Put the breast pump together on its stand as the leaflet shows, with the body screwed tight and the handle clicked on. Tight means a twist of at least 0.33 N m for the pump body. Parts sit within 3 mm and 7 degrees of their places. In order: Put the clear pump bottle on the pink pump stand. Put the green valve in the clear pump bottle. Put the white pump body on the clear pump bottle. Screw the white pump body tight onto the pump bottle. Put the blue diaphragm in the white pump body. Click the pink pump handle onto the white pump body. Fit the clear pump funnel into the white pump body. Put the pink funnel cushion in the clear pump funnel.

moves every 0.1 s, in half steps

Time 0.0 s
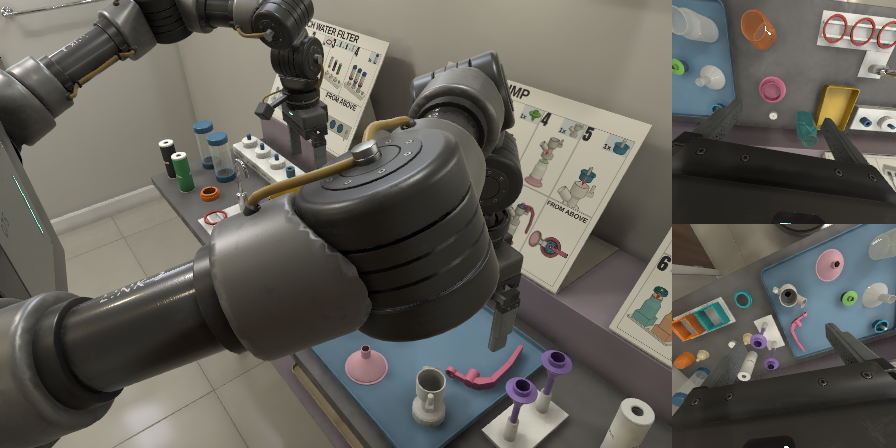C536 R537620360500600500454500589110e509544306 L481621466500600500454500589110e422545480

hold
B501500505
B505500518
R499500502 L499500502 B510500536
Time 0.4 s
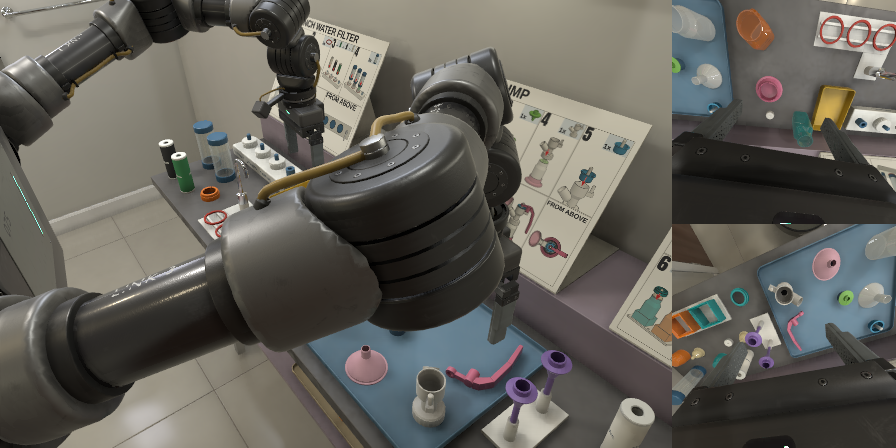C536 R537620364500600500451500587110e510544309 L478621469500600501452499588110e420545481

B514501552
R500502511 L498504510 B517501564
B519501569
B519501569
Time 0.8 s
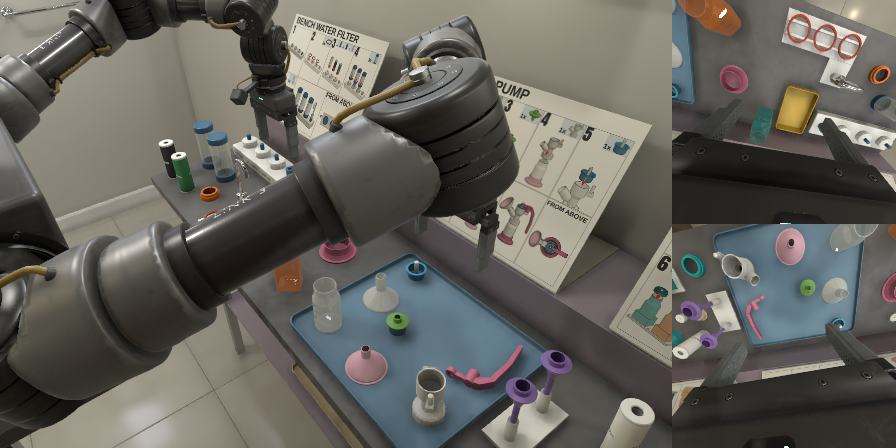C536 R538621399500600500436500577110e521544336 L460622491500600500437500577110e403545491

B518501565
R499498497 B515501554
R500498497 B510500538
R501498496 L501498496 B505500520
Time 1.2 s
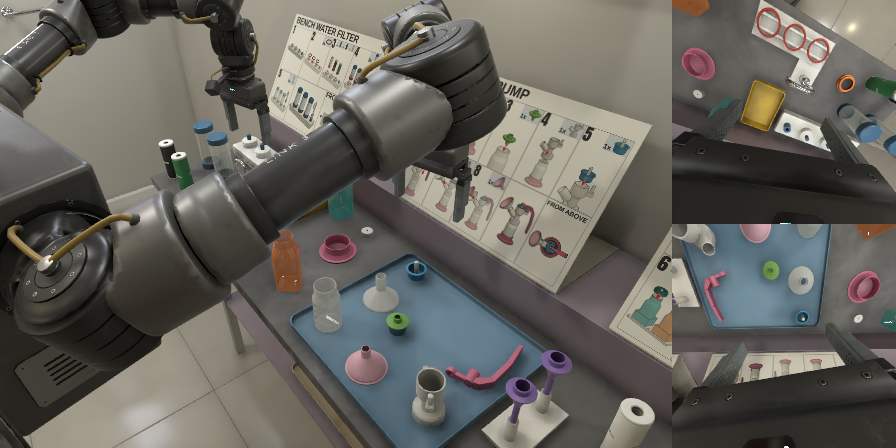C536 R534621424500600499426500567110e526544363 L444622505500600500426500568110e386545497

R501498493
R503498490 L504496493
hold
hold
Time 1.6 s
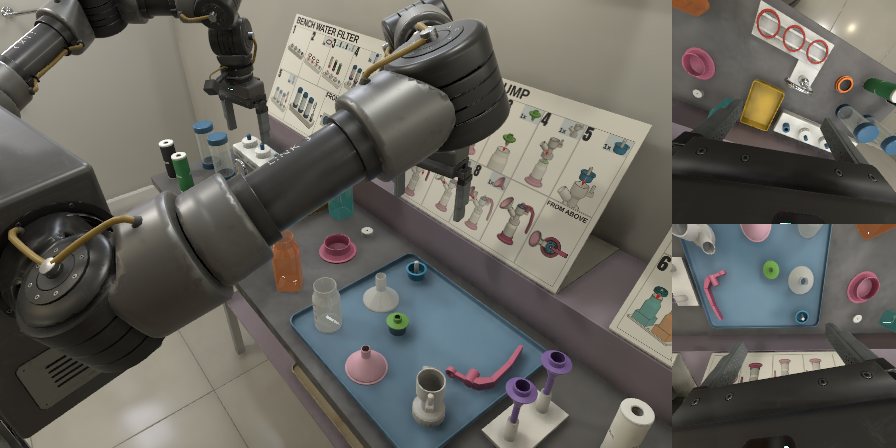C536 R534620423500600500426500567110e526544364 L445621504500600500426499568110e385545497

hold
hold
hold
hold
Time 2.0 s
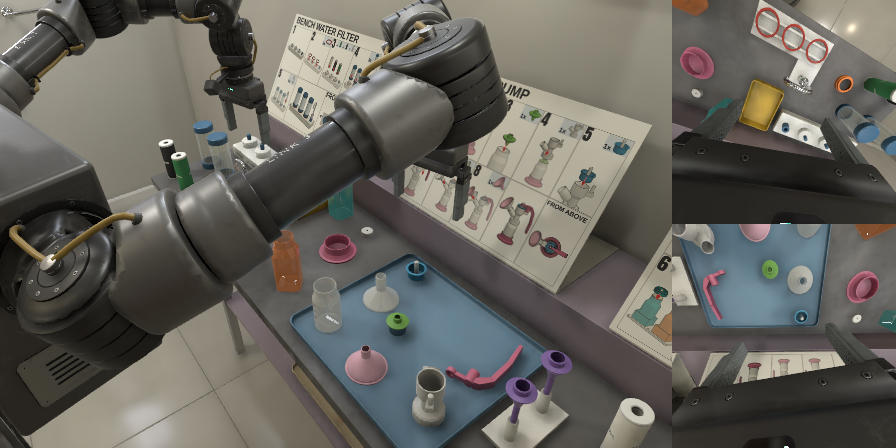C536 R534620424500600500426500567110e526544364 L444621504500600500426500568110e385545497

hold
hold
R493502499500496500500 L501500498500506497500
R485504496500494500495e501492493 L505498494501514496497e494488498
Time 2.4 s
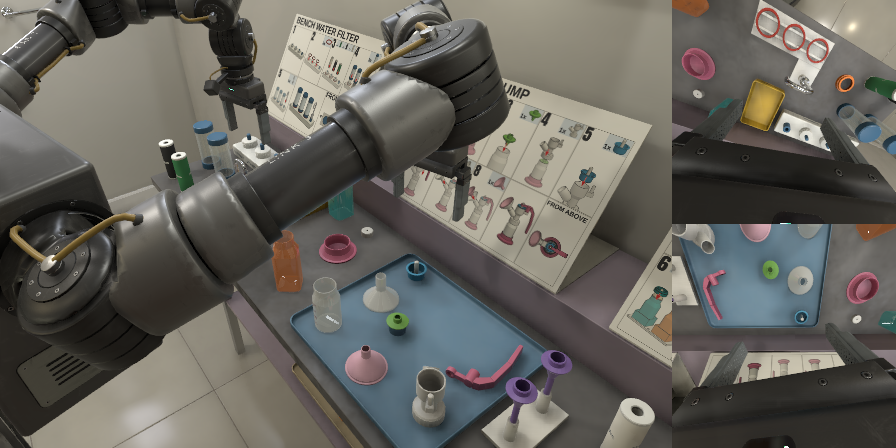C536 R533621423500600500425500566110e526544364 L445621504501600500428500569110e385545497

R476506491500490500500e498484490 L510496488501524493500e494478495
R471506488500486500491e496478489 L514494483501530493495e494472492
R465508489500482500500e495478491 L515494479499536492500e492472491
R462510492500482500496e494476492 L517494480501538490500e491472492
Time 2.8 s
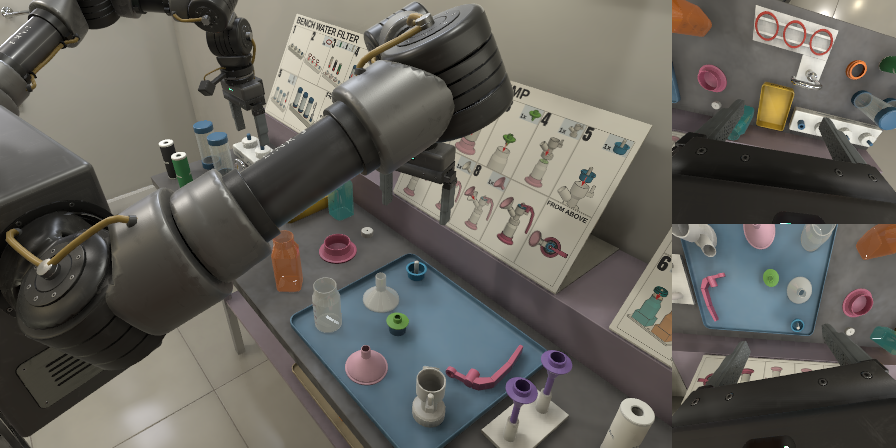C536 R528622422500600500419500558097e526541362 L448620501506600500444503583105e383540496

R461510491500482500500e492476494 L517494480501540490500e491480495
R459510490500482500497e492476494 L518494481503540490496
R461510488500482500500e495484493 L518496481503538490500
R462510486500482500496e498492496 L518496481503538490500
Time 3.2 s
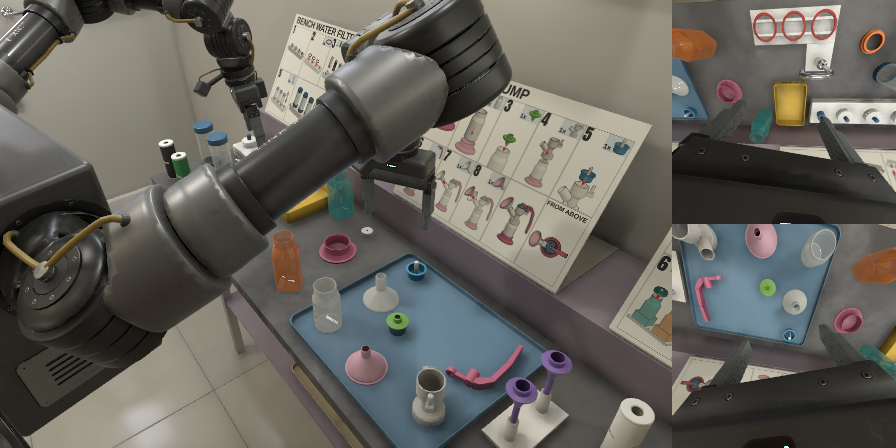C536 R520624420501600500412501548090e524536361 L451620497512599499468505595101e382537495

R463508488500482500500e501498496 L517496483503538490500
R462508489500482503496e501500496 L515496482505538488496
R461510488500482503500 L515496482505538488500
R460510485500482500496 L514496483506538489500
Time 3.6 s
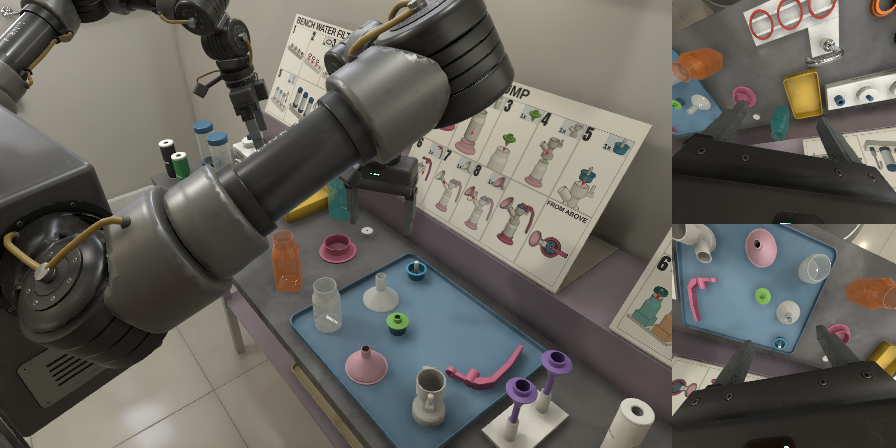C536 R512626417500600500407500537082e524536360 L454619493519598498494503600097e380537495

R460512485500480500500 L517496483506540489500
R462512486500480500496 L517498483507538488495
R462514489500482500500 L517500483507538488500
R462514492500482500497 L514500483509538489500
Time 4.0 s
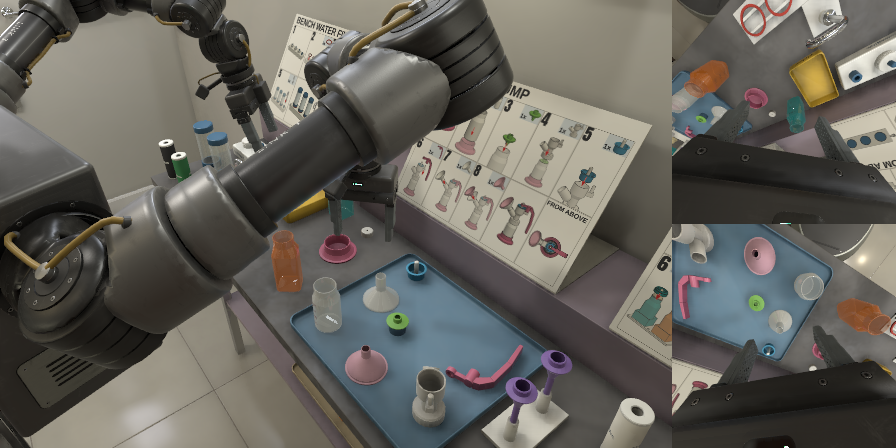C536 R505629415501600500403501525075e524537361 L457619490526597497520498598092e379537496

R464514491500482500500 L514500483509538489500
R465514489499484502496 L514498483510538488496e494494501
R468518489500484500500 L515498482510538488500
R469520490500486500497 L514498483512536489500
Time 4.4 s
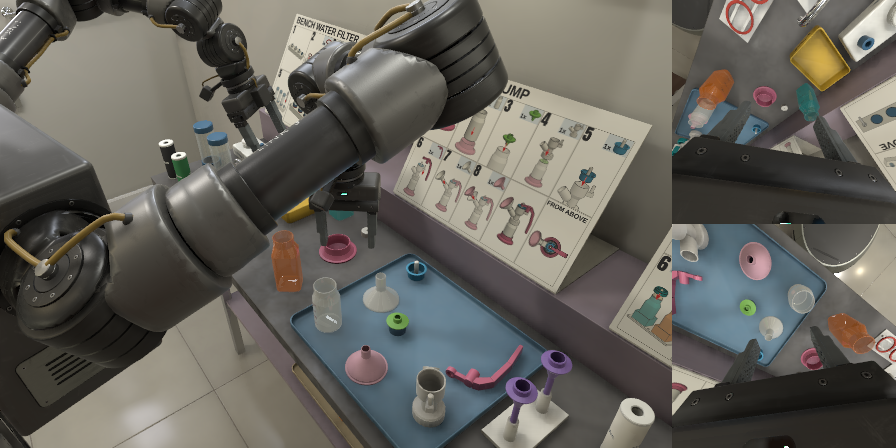C536 R498632413501600500401501514068e524538363 L460618487533594496544488589088e378536496

R471524488500486500500 L514500483512536489500
R472524490499486502500 L514498486512536489496
R474526491500486500500 L514498486512536489500
R474528491500486500496e498512514 L513498485513536487500
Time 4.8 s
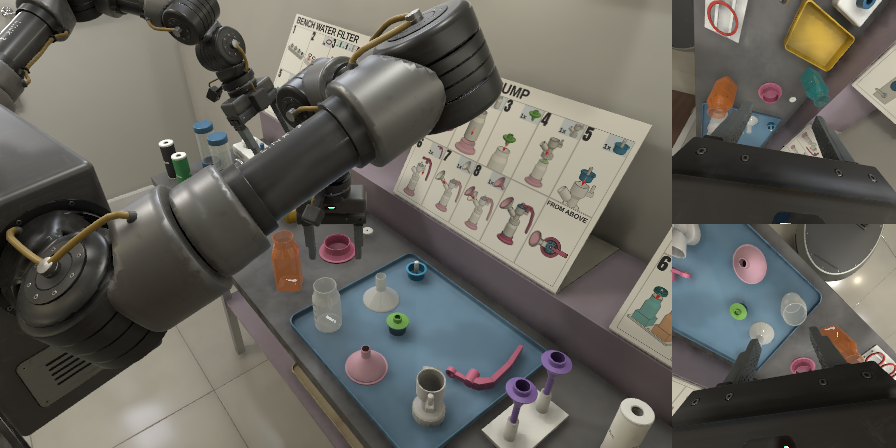C536 R493637411501600500400501504064e524540366 L463618484538592495563478574084e377537497

R476530491500488500500e497514516 L513500485514536486500
R479534491500490500500e499520517 L513500485516536487496
R481534492500492500500e500520516 L513502485516536487500
R485530493500494500500 L514502486515536489500
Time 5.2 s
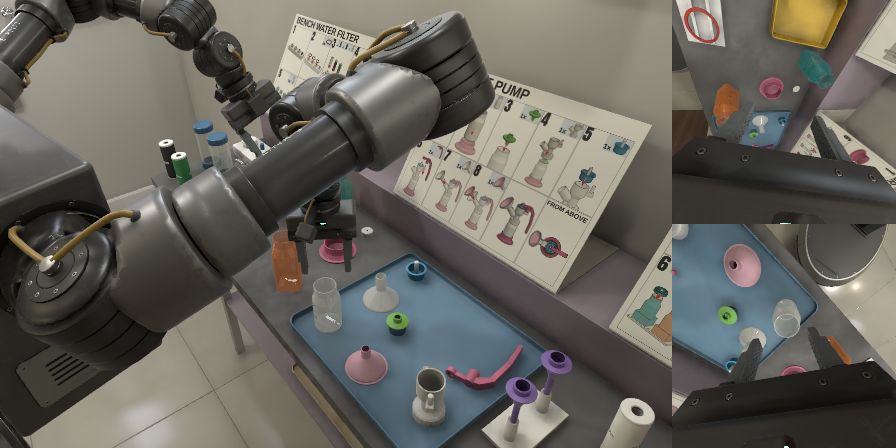C536 R489643410501600500400501498064e524544369 L465618481545589494576465554080e376537497

R491522495500494500500 L514502486516536487500e497500500
R494514495500496500497 L513500487517534488495
R497508497 L512500486519534487500
L510502488519534487500
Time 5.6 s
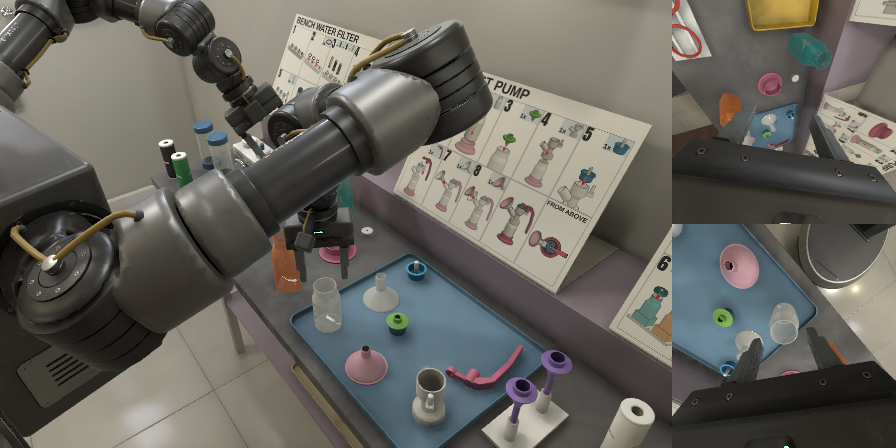C536 R488646409501600500400501495061e524546370 L468619478551586493583453530075e376538497

L512502489519534487500
L510502491519532487500
L512502489520532488500
L512502489520532488500
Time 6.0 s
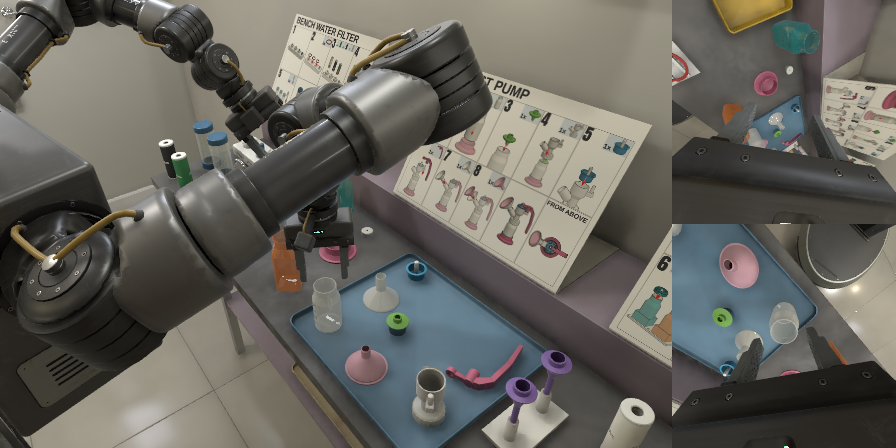C536 R488646409501600500400501495061e524546370 L470619476556582492583444504075e375539498

L513502487522532487500
L512504489522532487500e497504503
L509504489522532487500
L508504491522530487500
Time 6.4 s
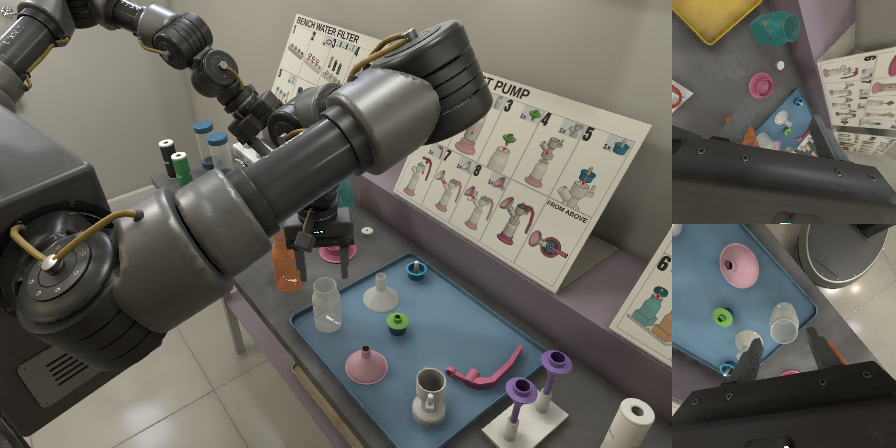C536 R488646409501600500400501496061e524546370 L472620474562578491575438478075e375540499

L508502491524530486500
L509504492524530486500
L510504491524530486500
L510506491524528486500
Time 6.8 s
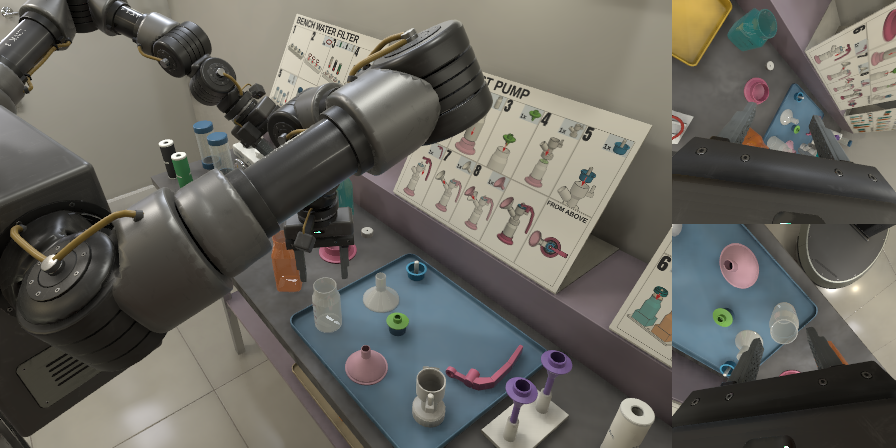C536 R488646409501600500400501496061e524546370 L474621472567574490563437454075e375542500

L509504492524528486500
L509506492524528486500e500508503
L508506494527528486500
L509506492527528486500
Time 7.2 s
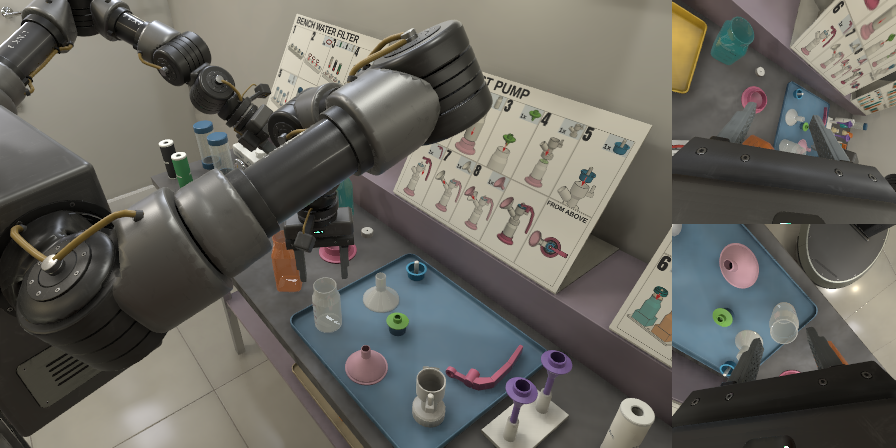C536 R488646409501600500400501496061e524546370 L476622471572569490546442433075e375544500

L506506492527526486500
L506506492527526486500
L506506492528526485500
L508508494528526485500
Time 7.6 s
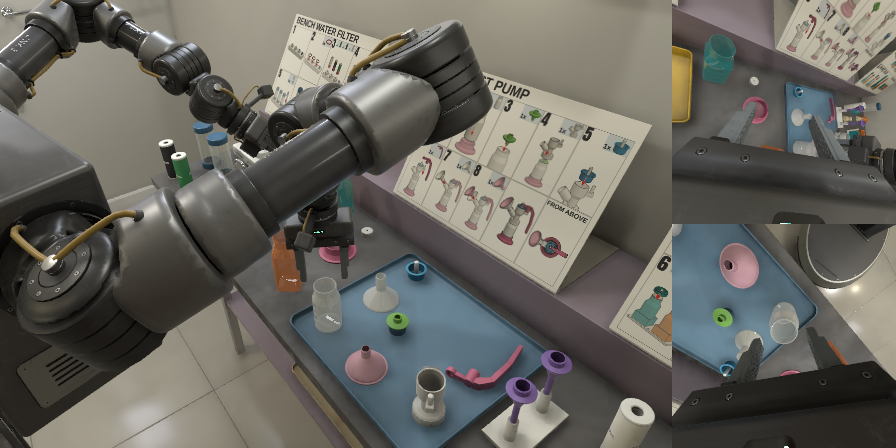C536 R488646409501600500400501496061e524546370 L477623469576564489527453416075e375548501

L508508494529524487500
L508508494530524486500
L506508492530524486500
L505510497530524486500e488542514
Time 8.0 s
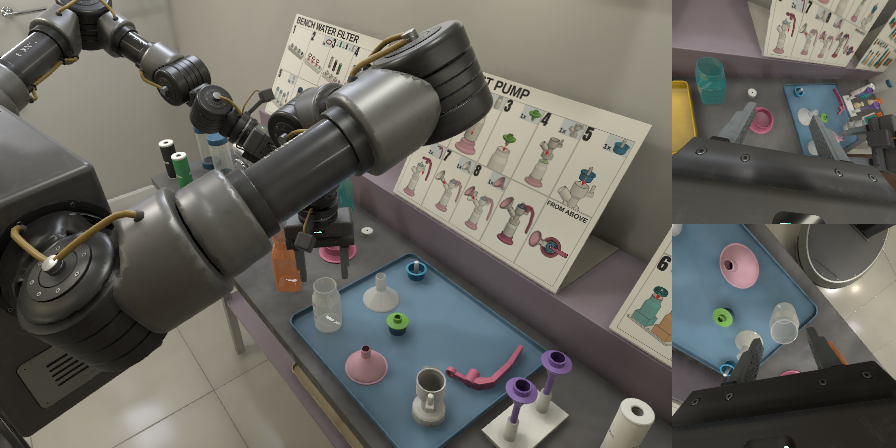C536 R488646409501600500400501496061e524546370 L479625468580559488509469405075e375552503

L505508497530522486500e490538512
L505510497528520485500
L507512495530520483500
L508516494527518481500
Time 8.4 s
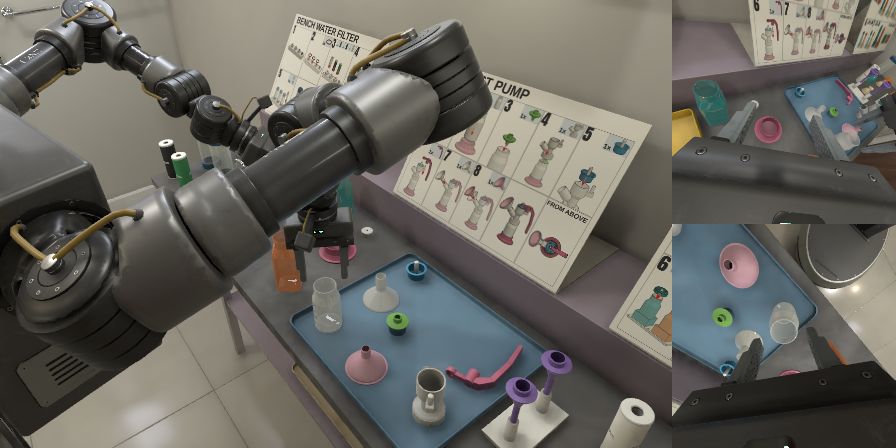C536 R488646409501600500400501496061e524546371 L480627468584552488493489401075e374559504

L508516494522516480500
L507518495515512482500
L507516498508506484500
L505512497504504485500
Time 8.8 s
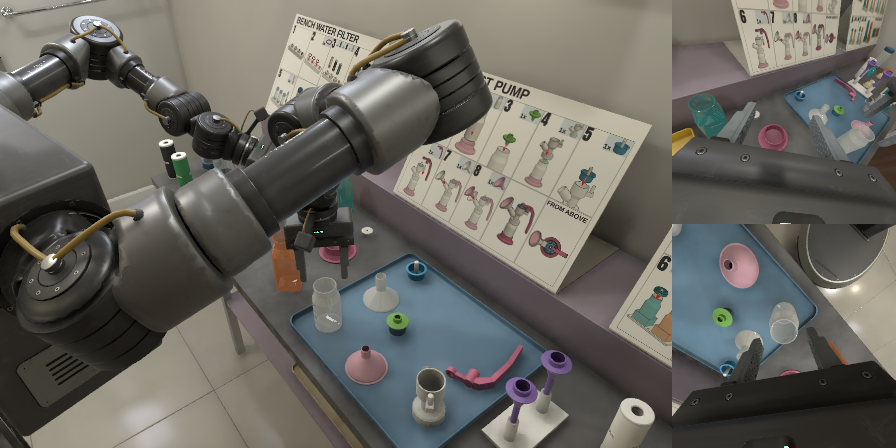C536 R488646409501600500400501496061e524546371 L481630467589544486485499401075e373568506

L504506495
hold
hold
hold
R501506498 L498510499
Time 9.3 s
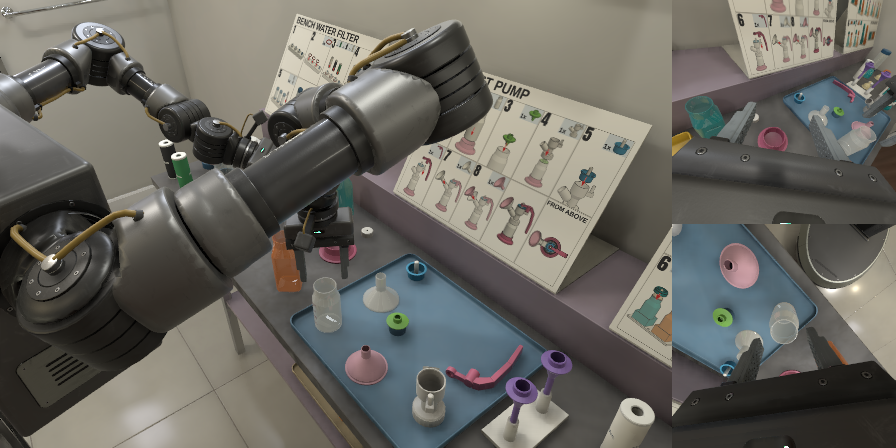C536 R488646409501600500400501496061e524546371 L482631466590541486484500401075e372572506

R501514498 L498522499
R500524497 L497538500
R500528497e503514505 L497546500500500497500e504538498
R500528497502500501500e505522504 L497554500
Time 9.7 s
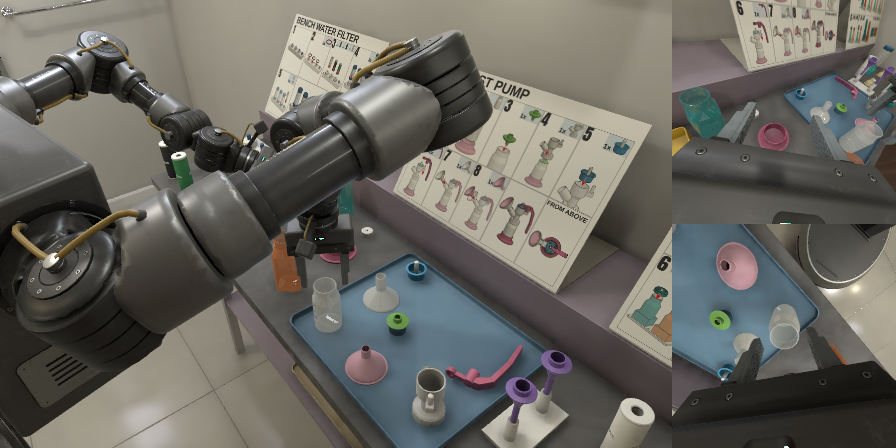C536 R488650409500600500400500496061e524549371 L482637466590540486484500401075e373577506

R498524499 L497558497500500497500
R498520499 L498562496500500497500e497568495
R500514497 L498560496e489574494
R500506500 L497552500500498497500
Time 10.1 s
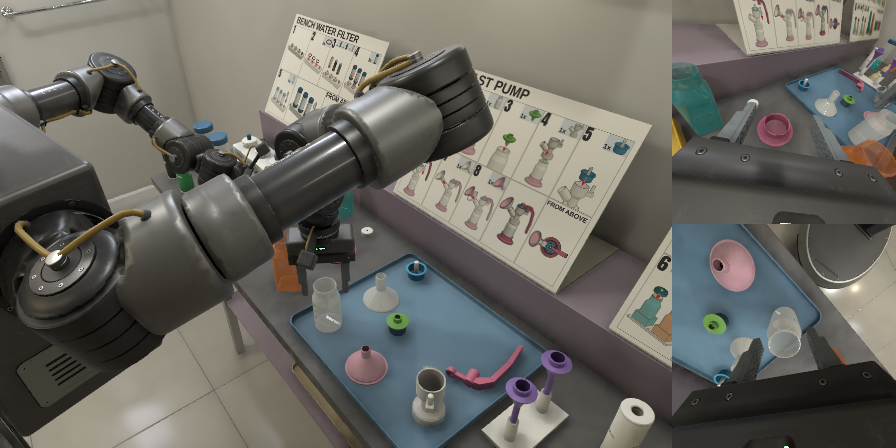C536 R488654408500600500400500496061e525552372 L481649466591539485484500401075e372589505

L494542501
L496534499
L498524499
L500514500
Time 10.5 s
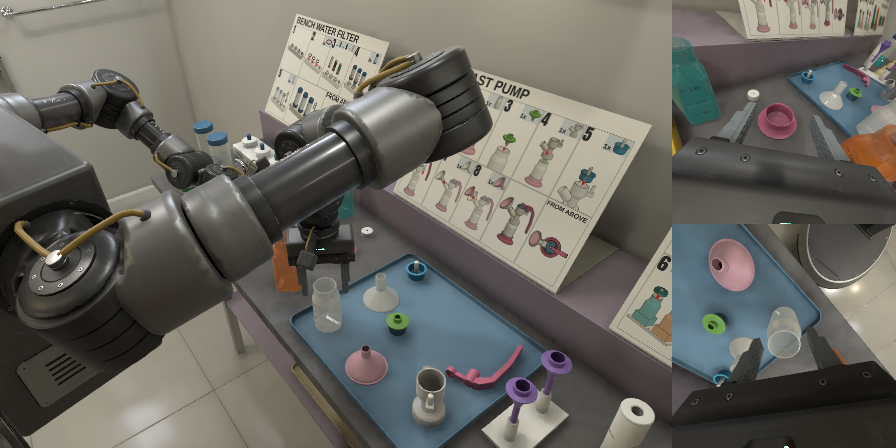C536 R488654408500600500400500496061e525552372 L481656466591538486485500401075e372596504

hold
hold
hold
R500500500500500500469
hold
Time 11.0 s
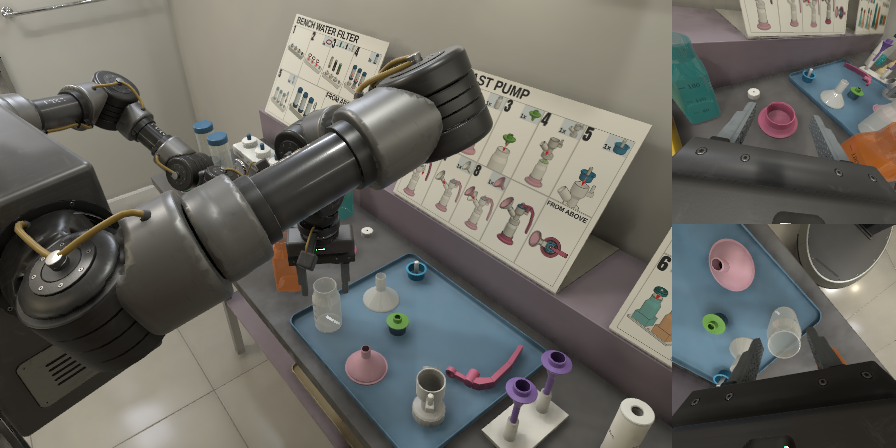C536 R488654408500600500400500496061e525552372 L481657466591538486485500401075e372596504

hold
hold
hold
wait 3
R500488500
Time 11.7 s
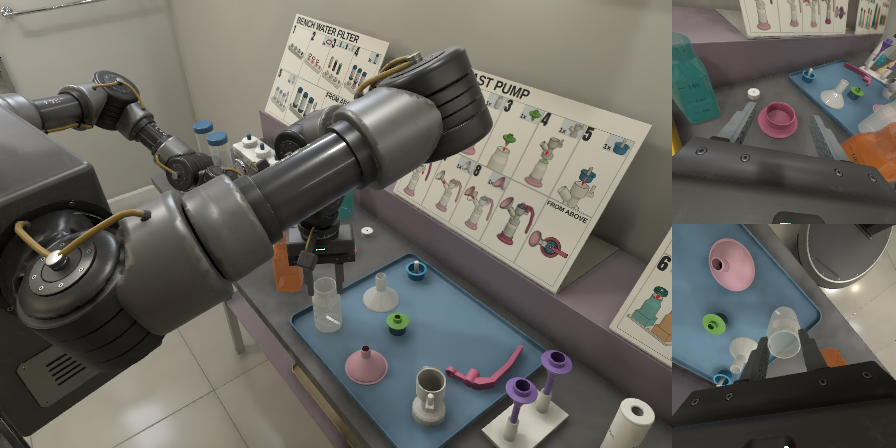C536 R488654408500600500400500496040e525553372 L481657466591538486485500401075e372596504

R500472503
R501456506
R501446508
R502446517499498502500
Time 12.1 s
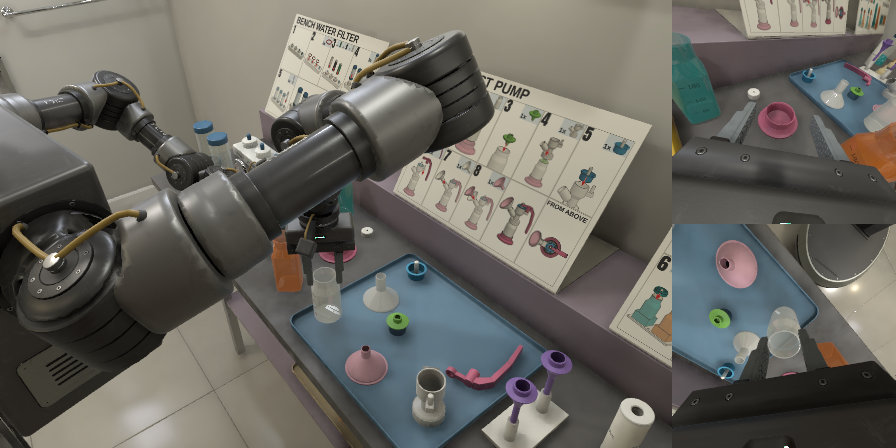C536 R488647409500600500400500495040e524547370 L481656466591538486485500401075e372596504

R504452529499496502500
R508468546500494500500
R511482559500492500500
R512492567500490500500e475494536
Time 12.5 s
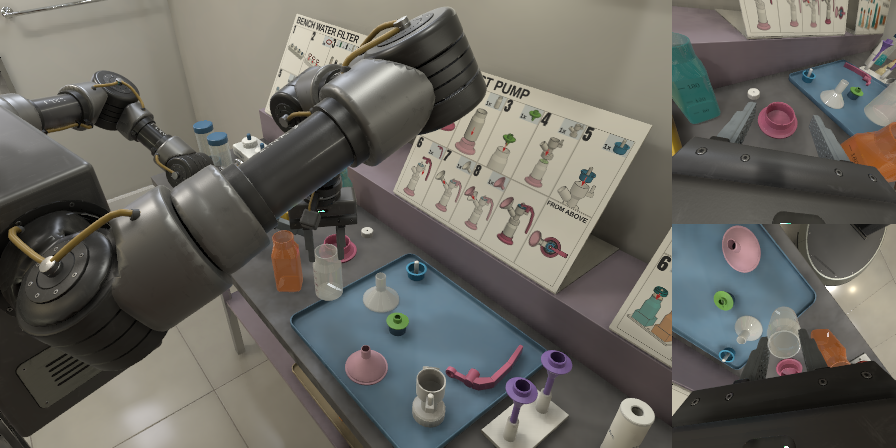C536 R489640417499600500400499492040e522543372 L481656466591538486485500401075e372596504

R514496571500488500500e470496543
R514496571501488498500
R514496571501488498500
R512498570501488498500
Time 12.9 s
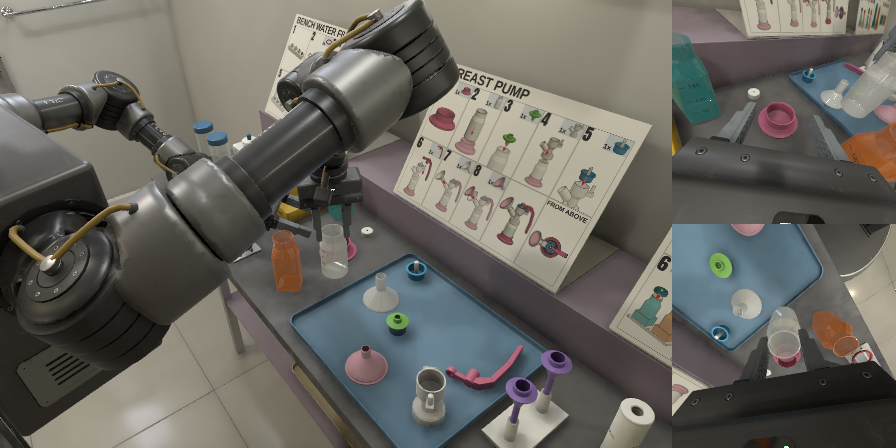C536 R492639429499600500401499485040e516543381 L481657466591538486485500401075e372596504

R509500570500488500500
R505500572500488500500
R504502573501486498500
R500504572501484498500
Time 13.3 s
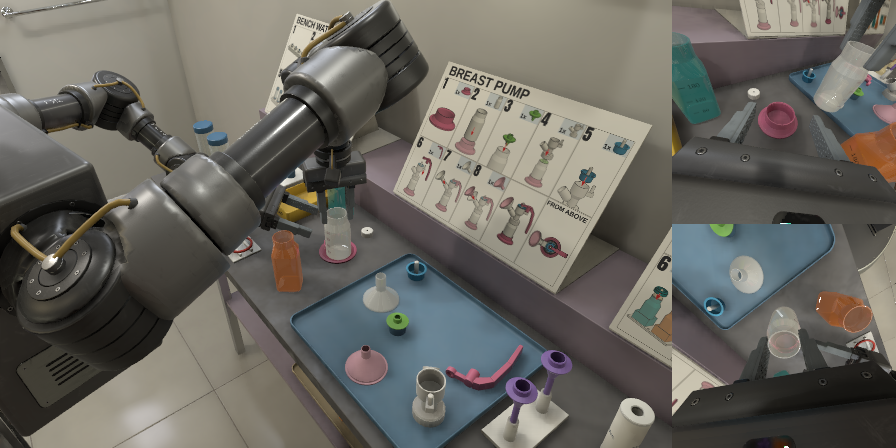C536 R494639445499600499403499475040e509545390 L481657466591538486485500401075e372596504

R495506571501484498500
R493508567501486498500
R493512562501486498500
R493516552501488498500
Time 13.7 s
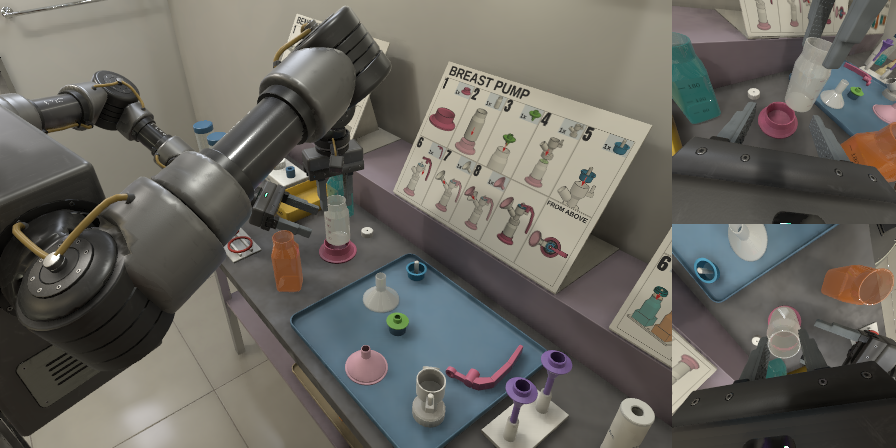C536 R493641458500600499406500466040e499549400 L481657466591538486485500401075e372596504

R495518540500490500500
R496520523
R501520508
hold
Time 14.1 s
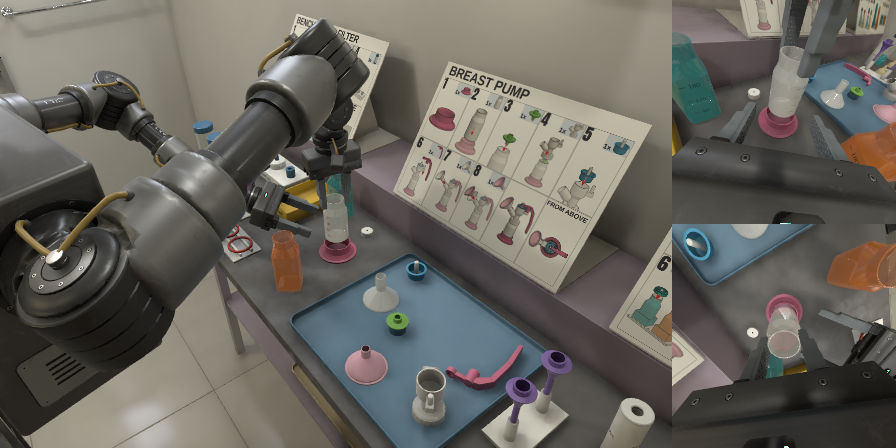C536 R492644464500600499408500461040e494553405 L480657466591538486485500401075e372596504

R500506497
hold
hold
hold
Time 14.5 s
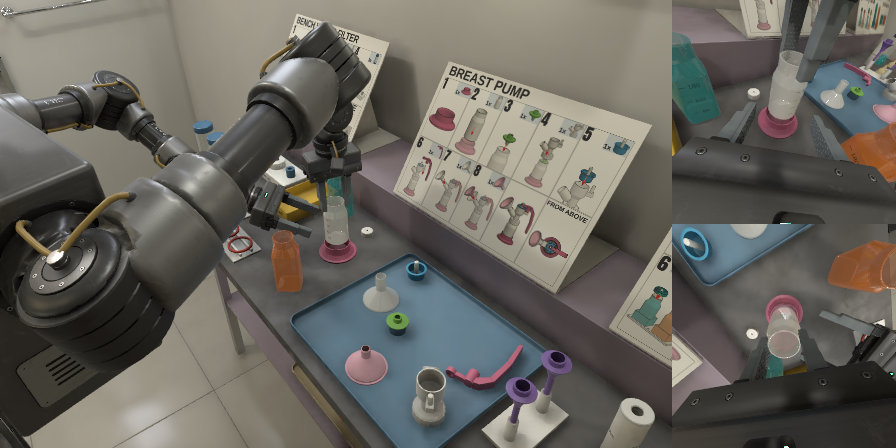C536 R492646464500600499408500461040e494554405 L481656466591538486485500401075e372596504

R500502500
R500506500e498496499
R498510499
R500514497
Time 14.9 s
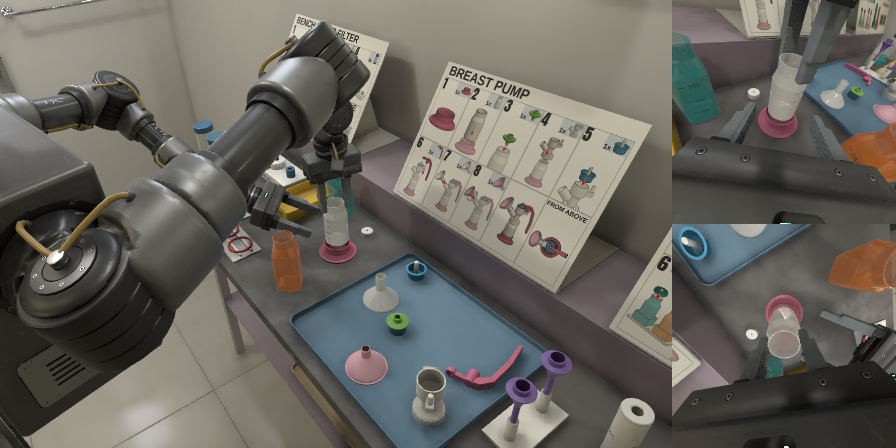C536 R492647464500600499408500461040e494553405 L481657466591538486485500401075e372596504

R498518499
R500520500
R500520500503500500500
R500518500
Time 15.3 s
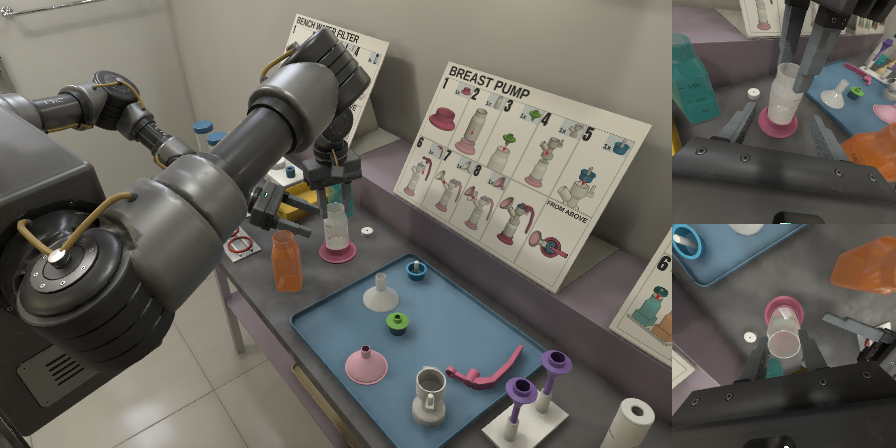C536 R492651463500600500408500461040e494556405 L481657466591538486485500401075e372596504

R498518499
R500514500
R500510500
R500506500
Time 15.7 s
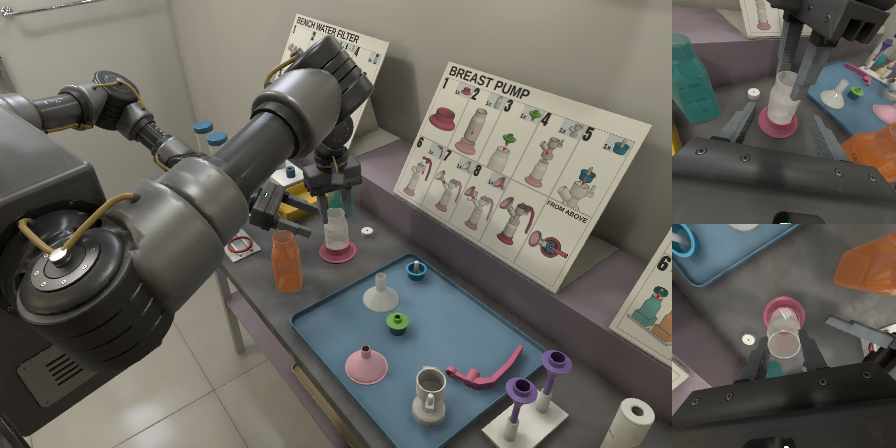C536 R492653463500600500408500461040e495558406 L481657466591538486485500401075e372596504

R498506499
hold
R500504500
R500506500
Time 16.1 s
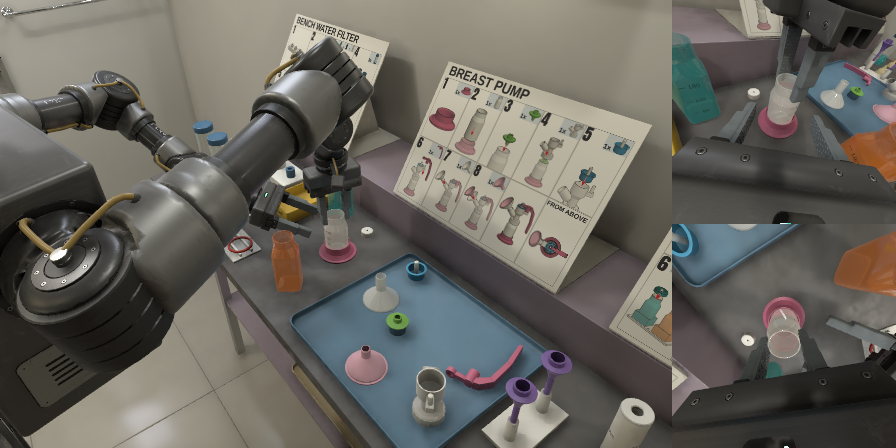C536 R492654463500600501408500461040e495559406 L481656466591538486485500401075e372596504

hold
hold
hold
R500502500
R500498500
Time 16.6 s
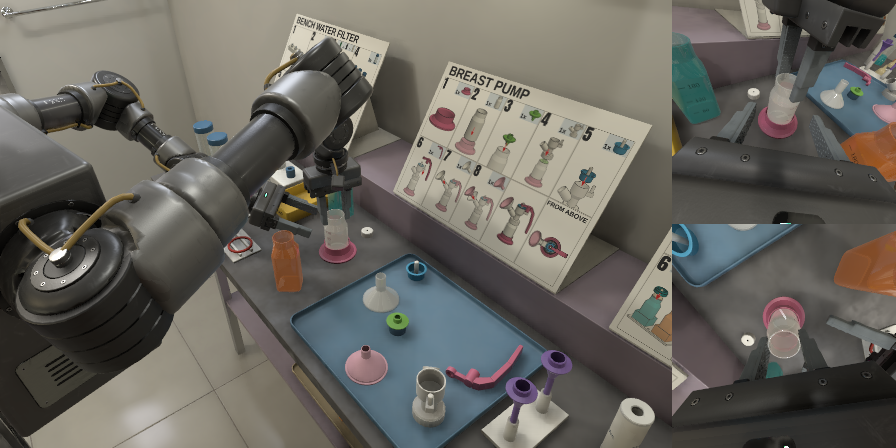C536 R492654463500600500408500461040e495559406 L481657466591538486485500401075e372596504

R500494500
R500490500
hold
hold
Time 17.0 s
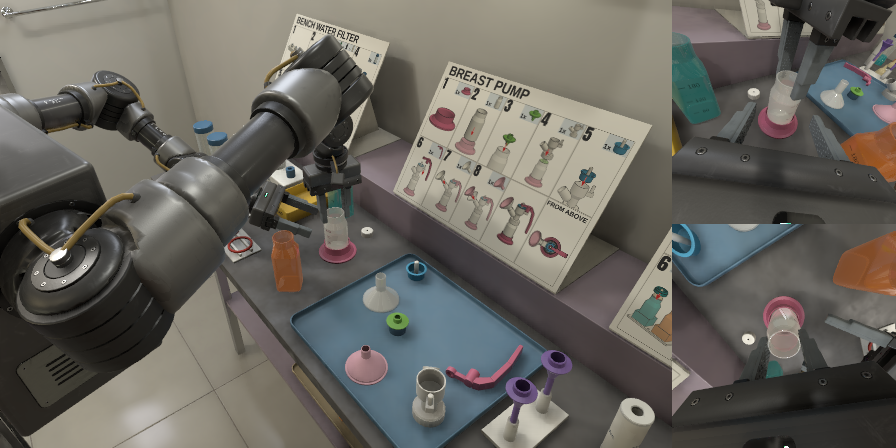C536 R492653463500600500408500461040e495558406 L481656466591538486485500401075e372596504

hold
hold
R501502498 L507504498
R501504498 L515508497
R501506498 L522512495
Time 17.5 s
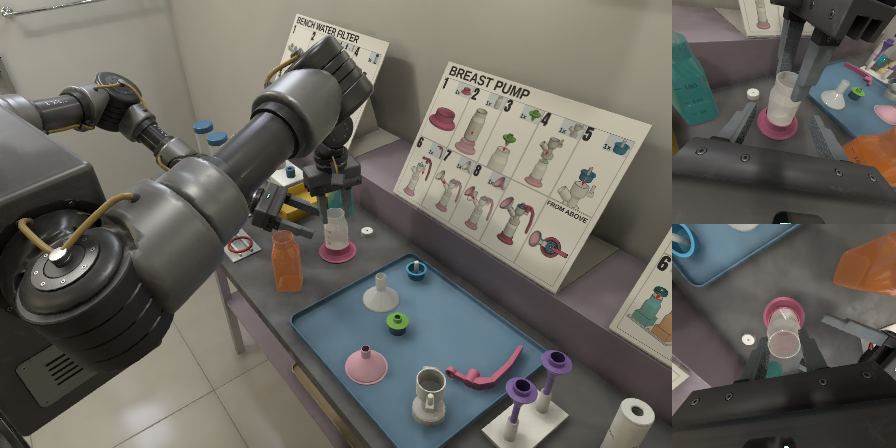C536 R492653463500600500408500462040e495558405 L482657465591538486485500401075e373597504

L528516495
R500504500 L531520494
L535520493
L536520494
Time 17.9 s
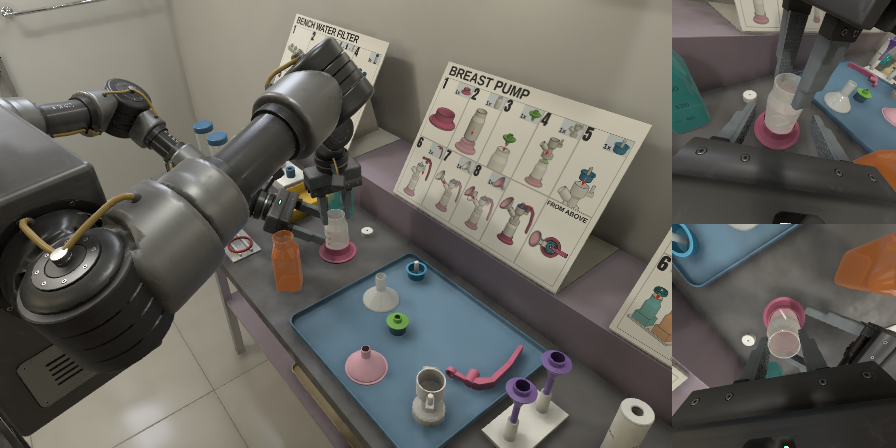C536 R492654463500600500408500461040e495559406 L489661464591538486485500401075e378600501

L535520493
L529518496498500499500
L524514496
L520510498
